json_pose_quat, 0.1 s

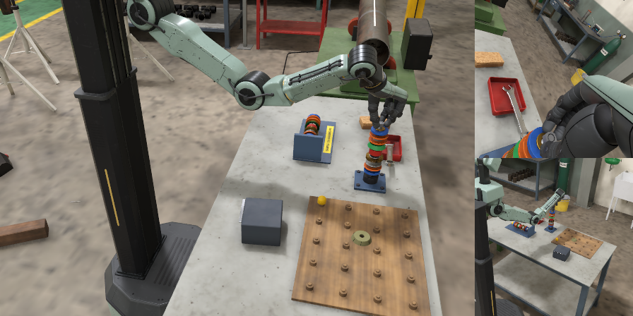R 811 -45 227, 3 3 -100, 75 67 4, 12, tips 20 39 149, 31 70 149, 8 71 150, -14 51 69. Base. Camera 674 -1280 894, -21 80 -56, 97 24 -2
{"arm": {"position": [0.811, -0.045, 0.227], "rotation": [0.006, 0.409, 0.913, 0.019], "gripper": 0.012, "thumb": [0.020, 0.039, 0.149], "index": [0.031, 0.070, 0.149], "middle": [0.008, 0.071, 0.150], "ring": [-0.014, 0.051, 0.069]}, "base": [0.000, 0.000, 0.000]}

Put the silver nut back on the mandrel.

{"arm": {"position": [0.811, -0.044, 0.227], "rotation": [0.009, 0.547, 0.837, 0.018], "gripper": 0.000, "thumb": [0.020, 0.045, 0.147], "index": [0.030, 0.067, 0.148], "middle": [0.008, 0.068, 0.149]}}
